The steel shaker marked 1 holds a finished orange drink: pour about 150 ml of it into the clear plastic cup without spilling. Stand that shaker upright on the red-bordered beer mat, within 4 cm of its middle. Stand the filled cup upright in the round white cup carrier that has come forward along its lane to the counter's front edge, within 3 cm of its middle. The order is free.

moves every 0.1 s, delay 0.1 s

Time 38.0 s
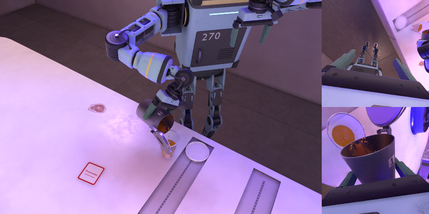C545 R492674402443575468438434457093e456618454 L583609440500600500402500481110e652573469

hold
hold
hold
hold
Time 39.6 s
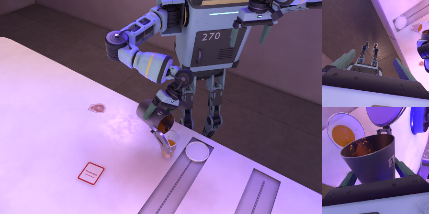C545 R492674402443575468438434457093e456618454 L583609440500600500402500481110e652573469

hold
hold
hold
hold
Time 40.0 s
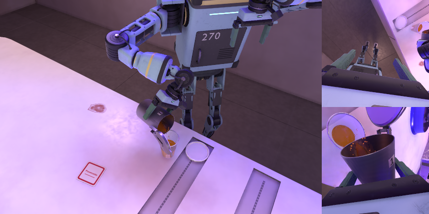C545 R492674402443575468438434457093e456618454 L583609440500600500402500481110e652573469

hold
hold
hold
hold
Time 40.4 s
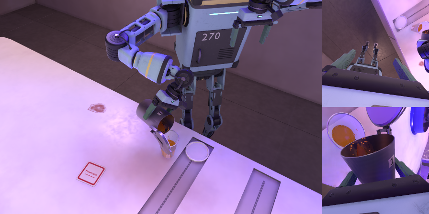C545 R492674402443575468438434457093e456618454 L583609440500600500402500481110e652573469

hold
hold
hold
hold
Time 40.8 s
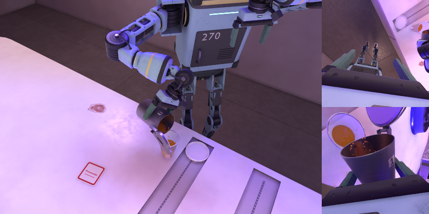C545 R492674402443575468438434457093e456618454 L583609440500600500402500481110e652573469

hold
hold
hold
hold
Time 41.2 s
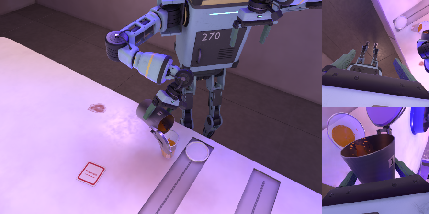C545 R492674402443575468438434457093e456618454 L583609440500600500402500481110e652573469

hold
hold
hold
hold
